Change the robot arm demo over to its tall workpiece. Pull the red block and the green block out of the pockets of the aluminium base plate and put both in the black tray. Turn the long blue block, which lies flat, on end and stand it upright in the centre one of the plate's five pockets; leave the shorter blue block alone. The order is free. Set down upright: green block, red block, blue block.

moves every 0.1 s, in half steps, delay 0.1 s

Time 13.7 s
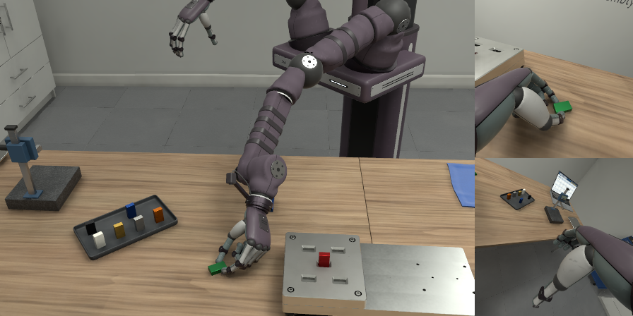C533 R459640636500600500422500438114t515476637i521609641m504609641r487610636l472611618e517539722 L481708461435571472461500592007t516476639i515443640m507465576r491468566l478468560e540641581

Lm500500496l500499497
Lt500485496m500500496r500499497l500499497
Lm500500496r500499497l500499497
hold
L502490502m500499496r500499497l500499497
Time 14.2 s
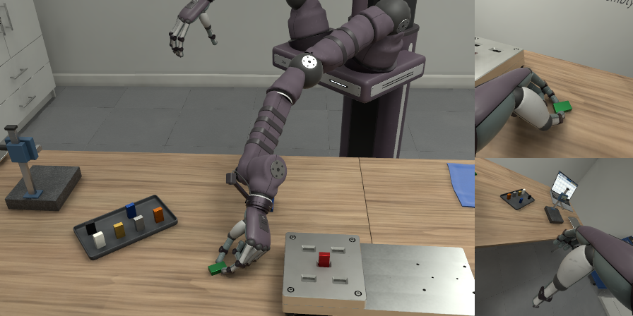C533 R459640636500600500422500438114t515476637i521609641m504609641r487610636l472611618e517539722 L481708461435571472461500592007t516476639i515443640m507465570r491466561l478467555e540641581

L502472502
L502456502498502498500t500487497i502513495r500499498l499499498
L498444502495506497500t500492499i501508498m500498498r500498498l499499499
L495448507492512491500t500494499i501507498
L490456512485520486500m500499500r500499500
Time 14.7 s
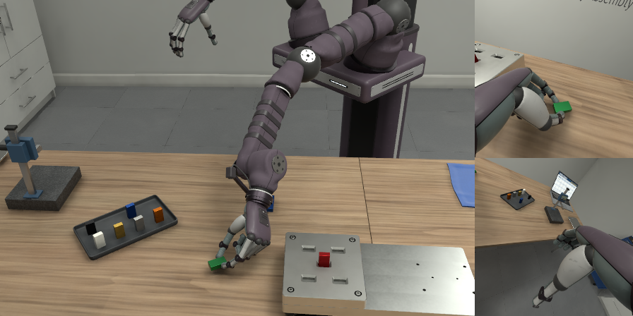C533 R459640636500600500422500438114t515476637i521609641m504609641r487610636l472611618e517539722 L481703461435571472461501592008t515476639i515443640m507464566r491465558l477465552e538635581

L481462520480526481500l500500501
L476470526476530478500
L469472532474532476500
L466476536474534476500
L464478539474534476500
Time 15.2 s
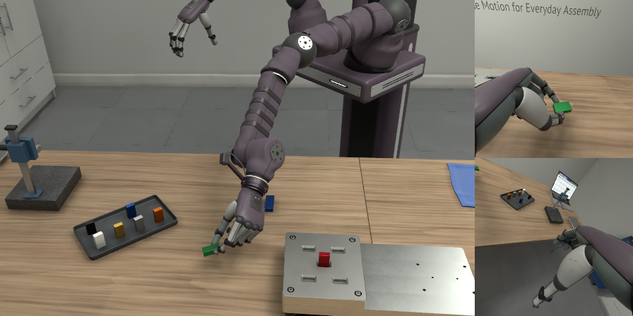C533 R459640636500600500422500438114t515476637i521609641m504609641r487610636l472611618e517539722 L476695465441576473482520596009t515476639i515443641m507463566r491464558l477465553e534625585

L462482541474534476500
L461484543474534476500
L461484543474534476500
L459484544476534478500
L461486543476534478500
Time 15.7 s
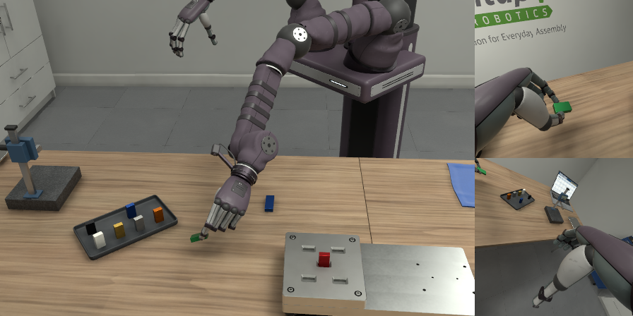C533 R459640636500600500422500438114t515476637i521609641m504609641r487610636l472611618e517539722 L468692474448581472511539591009t515476639i515443641m507463566r491464558l477465553e531621590

L459486544476534476500
L459486544474534476500
L459488544474534476500
L459488546474534476500
L461488543474534476500t502493499
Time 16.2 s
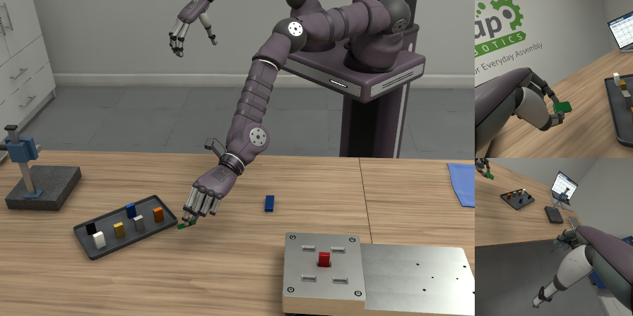C533 R459640636500600500422500438114t515476637i521609641m504609641r487610636l472611618e517539722 L461690481455584469537549579009t515476639i515443641m507463566r491464558l477465553e529619594

L461488545474534476500
L461488543474534476500e488506524
L459488546476534478500e490508524
L459488546476534478500e492506522
L461490543476534476500
